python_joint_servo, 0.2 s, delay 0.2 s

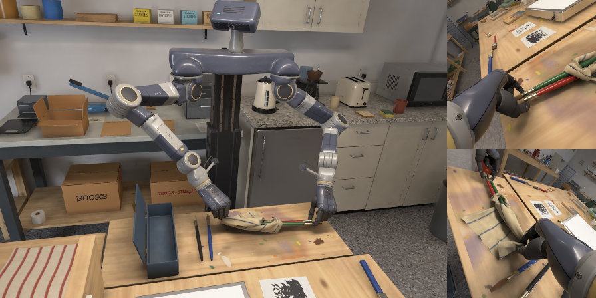R joints 47 90 -135 104 8 -12 91, 444 -118 53, 0 17 -98, 79 60 11, 0, tips 15 42 124, 16 56 127, 7 45 63, -10 42 56, -22 42 51. L joints 73 57 -106 95 50 -39 30, 496 214 35, 0 -26 -97, -99 13 -3, 13, tips 16 -27 124, 16 -65 125, 7 -45 62, -10 -43 56, -22 -42 51. Torso joints 665. Base. Camera 1336 -342 777, -87 21 -44, 21 98 5
right.servo_j([0.826, 1.572, -2.349, 1.819, 0.134, -0.208, 1.595])
right.gripper.move(0.000)
right.move_thumb(0.015, 0.042, 0.124)
right.move_index(0.016, 0.056, 0.127)
right.move_middle(0.007, 0.045, 0.063)
right.move_ring(-0.010, 0.042, 0.056)
right.move_little(-0.022, 0.042, 0.051)
left.servo_j([1.280, 0.994, -1.850, 1.665, 0.874, -0.673, 0.523])
left.gripper.move(0.013)
left.move_thumb(0.016, -0.027, 0.124)
left.move_index(0.016, -0.065, 0.125)
left.move_middle(0.007, -0.045, 0.062)
left.move_ring(-0.010, -0.043, 0.056)
left.move_little(-0.022, -0.042, 0.051)
torso.move(0.665)
base.move(0.000, 0.000, 0.000)

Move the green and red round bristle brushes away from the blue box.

right.servo_j([0.835, 1.585, -2.350, 1.817, 0.138, -0.191, 1.594])
right.move_thumb(0.016, 0.054, 0.120)
right.move_index(0.019, 0.038, 0.121)
right.move_middle(0.007, 0.045, 0.064)
right.move_ring(-0.010, 0.043, 0.056)
right.move_little(-0.021, 0.042, 0.051)
left.servo_j([1.293, 1.031, -1.864, 1.644, 0.940, -0.640, 0.480])
left.gripper.move(0.000)
left.move_thumb(0.016, -0.039, 0.121)
left.move_index(0.017, -0.053, 0.122)
left.move_middle(0.007, -0.045, 0.063)
left.move_ring(-0.011, -0.043, 0.056)
